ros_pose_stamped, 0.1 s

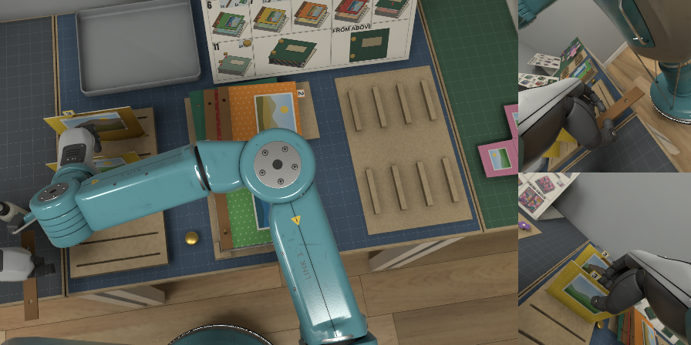R 512 100 157, 16 0 -99, 99 1 16, 27, tips 15 26 124, 21 68 125, 4 68 125. L 346 228 92, 0 0 -100, -1 100 0, 9, tips 17 -30 107, 18 -62 109, 6 -45 64. Base. Camera 199 -143 979, 29 -4 -95, -14 -99 0
right_pose: {position: {x: 0.5121, y: 0.0997, z: 0.1565}, orientation: {x: 0.700, y: 0.710, z: 0.055, w: 0.057}}
right_gripper: {position: 0.0267}
right_thumb: {thumb_x: 0.0154, thumb_y: 0.0260, thumb_z: 0.1241}
right_index: {index_x: 0.0211, index_y: 0.0677, index_z: 0.1251}
right_middle: {middle_x: 0.0040, middle_y: 0.0676, middle_z: 0.1252}
left_pose: {position: {x: 0.3457, y: 0.2284, z: 0.0923}, orientation: {x: -0.005, y: 1.000, z: -0.001, w: 0.002}}
left_gripper: {position: 0.0087}
left_thumb: {thumb_x: 0.0174, thumb_y: -0.0295, thumb_z: 0.1072}
left_index: {index_x: 0.0178, index_y: -0.0618, index_z: 0.1086}
left_middle: {middle_x: 0.0064, middle_y: -0.0446, middle_z: 0.0644}
base: {forward: 0.0000, left: 0.0000, turn_left: 0.000}

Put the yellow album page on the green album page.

right_pose: {position: {x: 0.5118, y: 0.0998, z: 0.1494}, orientation: {x: 0.700, y: 0.710, z: 0.054, w: 0.057}}
right_thumb: {thumb_x: 0.0154, thumb_y: 0.0257, thumb_z: 0.1241}
right_index: {index_x: 0.0210, index_y: 0.0676, index_z: 0.1250}
right_middle: {middle_x: 0.0039, middle_y: 0.0678, middle_z: 0.1252}
left_pose: {position: {x: 0.3457, y: 0.2284, z: 0.0924}, orientation: {x: -0.005, y: 1.000, z: -0.001, w: 0.002}}
left_gripper: {position: 0.0000}
left_thumb: {thumb_x: 0.0172, thumb_y: -0.0325, thumb_z: 0.1051}
left_index: {index_x: 0.0187, index_y: -0.0561, index_z: 0.1057}
left_middle: {middle_x: 0.0064, middle_y: -0.0446, middle_z: 0.0643}
